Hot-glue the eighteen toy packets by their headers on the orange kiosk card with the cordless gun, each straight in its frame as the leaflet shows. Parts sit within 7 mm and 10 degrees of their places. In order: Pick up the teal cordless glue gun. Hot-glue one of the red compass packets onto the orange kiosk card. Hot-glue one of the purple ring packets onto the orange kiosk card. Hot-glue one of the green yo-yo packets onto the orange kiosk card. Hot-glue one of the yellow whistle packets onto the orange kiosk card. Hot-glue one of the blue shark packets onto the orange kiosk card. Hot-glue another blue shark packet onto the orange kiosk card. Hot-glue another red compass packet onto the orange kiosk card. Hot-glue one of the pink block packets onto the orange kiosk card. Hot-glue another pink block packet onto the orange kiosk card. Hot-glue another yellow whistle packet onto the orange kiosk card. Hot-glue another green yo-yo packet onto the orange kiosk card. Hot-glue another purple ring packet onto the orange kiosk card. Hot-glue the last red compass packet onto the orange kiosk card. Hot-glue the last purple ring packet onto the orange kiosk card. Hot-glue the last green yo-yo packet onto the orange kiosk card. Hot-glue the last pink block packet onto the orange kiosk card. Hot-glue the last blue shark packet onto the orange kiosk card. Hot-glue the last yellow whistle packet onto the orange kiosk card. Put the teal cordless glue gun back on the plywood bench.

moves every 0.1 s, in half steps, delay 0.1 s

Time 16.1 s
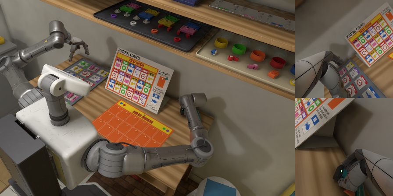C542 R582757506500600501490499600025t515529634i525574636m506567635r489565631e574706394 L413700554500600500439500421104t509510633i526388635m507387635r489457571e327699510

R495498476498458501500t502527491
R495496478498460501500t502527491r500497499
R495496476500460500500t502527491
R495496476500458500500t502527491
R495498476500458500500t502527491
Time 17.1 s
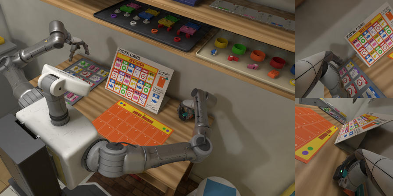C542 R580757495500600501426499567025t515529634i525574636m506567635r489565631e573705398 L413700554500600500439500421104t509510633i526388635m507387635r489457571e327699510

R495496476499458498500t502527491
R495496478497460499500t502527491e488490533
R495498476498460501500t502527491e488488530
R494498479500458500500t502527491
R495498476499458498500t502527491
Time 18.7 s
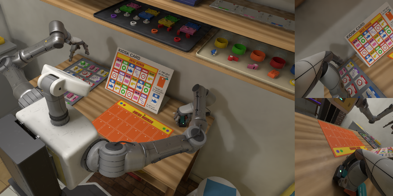C542 R577761485500600501400500499025t515529634i525573636m506567634r489565631e569705409 L413700554500600500439500421104t509510633i526388635m507387635r489457571e327699510

Rt501521494i498486496m500496499
Rt500507499i499495499m500499500r500499500
Rt500499500i500501500m500501500r500500499
Rr500501500
Ri500501500m500501500
Rt500500499i500501500m500501500r500502500
Rt500498500i500503500m500503500r500503500
Rt499494499i500507499m500509500r500509500
Rt498491500i500511499m500512501r500515500
Rt498490500i500511500m500514501r500516500
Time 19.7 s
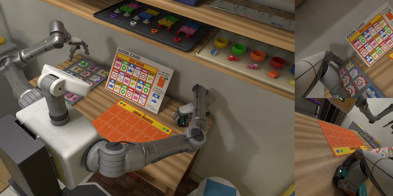C542 R577761485500600501400500499034t514525634i525578636m507572634r489569631e568705410 L413700554500600500439500421104t509510633i526388635m507387635r489457571e327699510

Rt498490500i500509500m500513500r500514500
Rt499493500m500509500r500510500
Ri500501500m500505500
hold
hold
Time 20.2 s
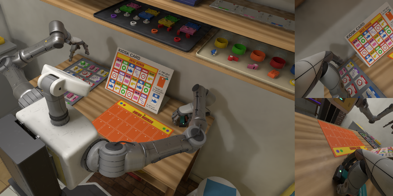C542 R577761485500600501400500499062t512512634i525590635m507589635r489590632e568705410 L413700554500600500439500421104t509510633i526388635m507387635r489457571e327699510

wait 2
R500494496
R501488497
R501472497
R498456496
R498440496
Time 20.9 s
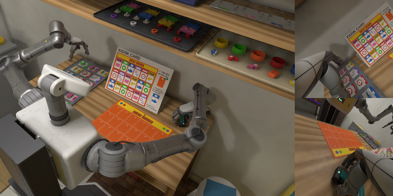C542 R577757485500600501400500499062t512512634i525590635m507590635r489590631e569704409 L413700554500600500439500421104t509510633i526388635m507387635r489457571e327699510

R498436496500504500500e506462499
R501454497500530500500e516476474
R501480497500560500500e526500440
R502498495501576502500e529514420
R502500495501578502500
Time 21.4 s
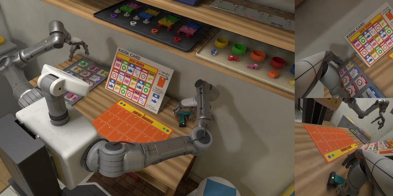C542 R577747485501600500403501526062t512512634i525590635m507590635r489590631e573698402 L413700554500600500439500421104t509510633i526388635m507387635r489457571e327699510

R501500497501578502500
R499498498503578501500
R499498498503580501500
R500498496503580501500e513488433
R500500496503578501500
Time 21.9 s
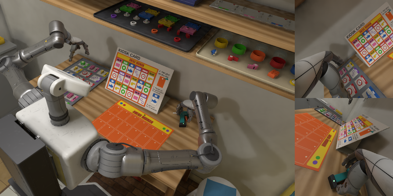C542 R577747484501600499442501582062t512512634i525590635m507590635r489590631e578699382 L413700554500600500439500421104t509510633i526388635m507387635r489457571e327699510

R498500496503578501500
R497500499503578501500
R497500499504578498500
R497498499504578498500
R499500498502578499500
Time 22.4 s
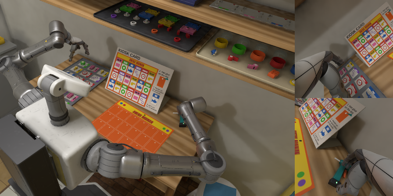C542 R576747484500600500507500600062t512512634i525590635m507590635r489590631e579697371 L413700554500600500439500421104t509510633i526388635m507387635r489457571e327699510

R499500498502578499500
R498500501500578500500
R500500500500578500500
R499500498499574498500
R499500498499548498500
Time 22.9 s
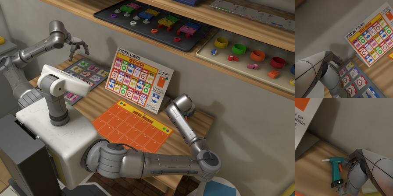C542 R576747485499600500569500572062t512512634i525590635m507590635r489590631e578704377 L413700554500600500439500421104t509510633i526388635m507387635r489457571e327699510

R499500498499520498500
hold
hold
R499498498t501504500i500509500m500493500r500499500
Ri499507501
Ri499512499
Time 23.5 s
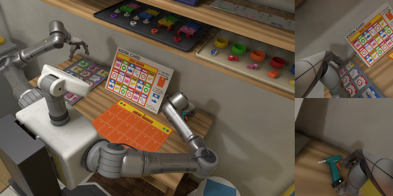C542 R576747485500600500579500561062t512512634i525591636m507588635r489590631e577706381 L413700554500600500439500421104t509510633i526388635m507387635r489457571e327699510

Ri499511499r500499500
Ri500510499
Ri500507499
Ri501506499
Ri501506499
